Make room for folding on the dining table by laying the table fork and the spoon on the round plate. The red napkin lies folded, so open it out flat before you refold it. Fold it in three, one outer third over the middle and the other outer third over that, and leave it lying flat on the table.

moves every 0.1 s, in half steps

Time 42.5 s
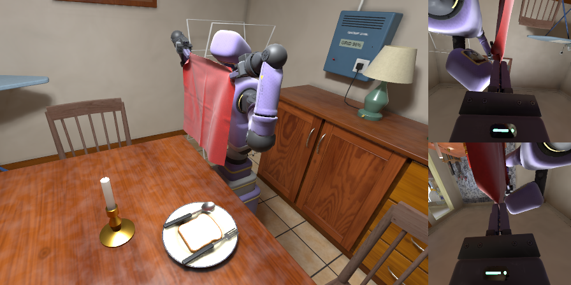C531 R476545508541531414590500543002e477576572 L519545435452547574416500446002e541577390

hold
hold
hold
hold
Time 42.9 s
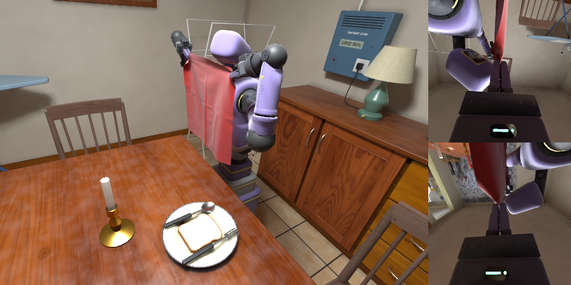C531 R476545508541531414590500543002e477576572 L519545435452547574416500446002e541577390

hold
hold
hold
hold
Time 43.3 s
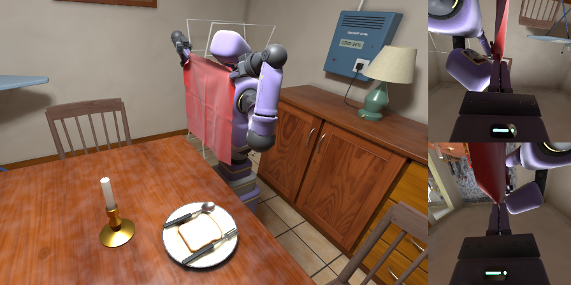C531 R476545508541531414590500543002e477576572 L519545435452547574416500446002e541577390

hold
hold
hold
hold
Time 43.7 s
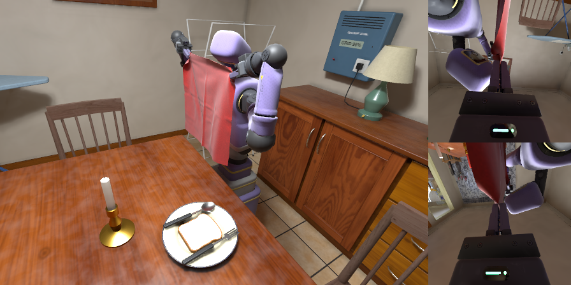C531 R476545508541531414590500543002e477576572 L519545435452547574416500446002e541577390

hold
hold
hold
hold
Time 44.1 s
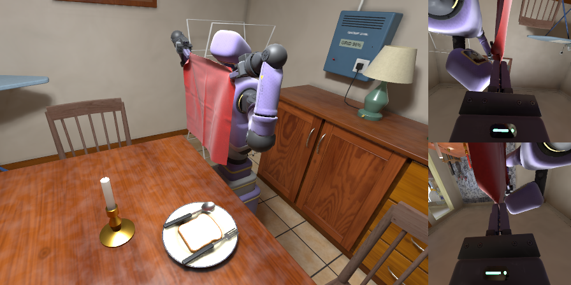C531 R476545508541531414590500543002e477576572 L519545435452547574416500446002e541577390

hold
hold
hold
hold
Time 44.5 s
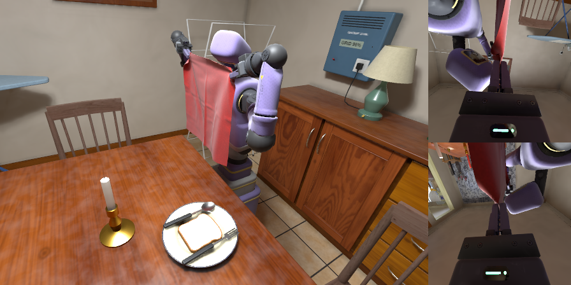C531 R476545508541531414590500543002e477576572 L519545435452547574416500446002e541577390

hold
hold
hold
hold
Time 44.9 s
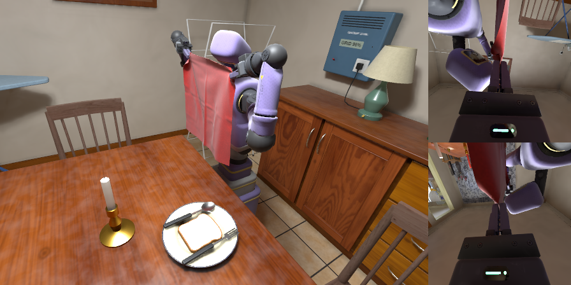C531 R476545508541531414590500543002e477576572 L519545435452547574416500446002e541577390

hold
hold
hold
hold
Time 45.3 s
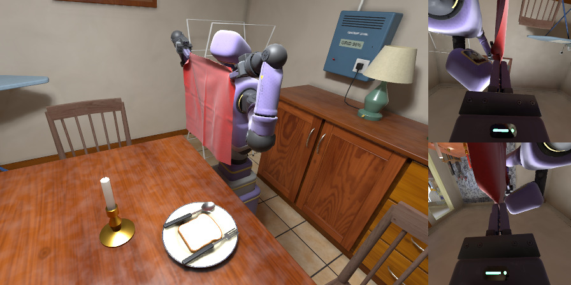C531 R476545508541531414590500543002e477576572 L519545435452547574416500446002e541577390

hold
hold
hold
hold
